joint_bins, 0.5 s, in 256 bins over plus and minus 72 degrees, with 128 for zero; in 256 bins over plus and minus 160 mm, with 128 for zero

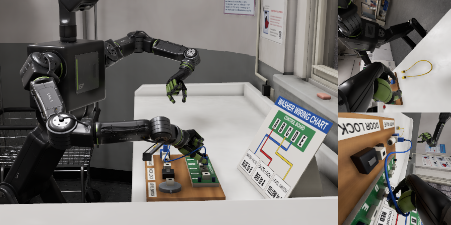R joints 53 37 -55 77 107 -49 -121, 606 -107 936, 71 34 -61, -42 91 2, 5, tips 16 32 124, 16 59 125, 7 45 63, -10 43 56, -22 41 51. L joints 34 98 -44 103 144 -84 -148, 320 372 1023, 40 -41 -82, 72 70 0, 17, tips 15 -24 125, 15 -70 126, 7 -43 74, -10 -40 66, -22 -39 59. Torso joints 454. Base. Camera 1174 -1719 1478, -39 90 -22, 92 40 0

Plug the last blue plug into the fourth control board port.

129 129 125 128 130 130 127 0 128 128 128 128 128 128 128 128 128 128 128 128 128 128 128 128 128 128 128 128 128 128 46 128 128 128 128 128 128 128 128 128 128 128 128 128 128 128 127 128 128 128
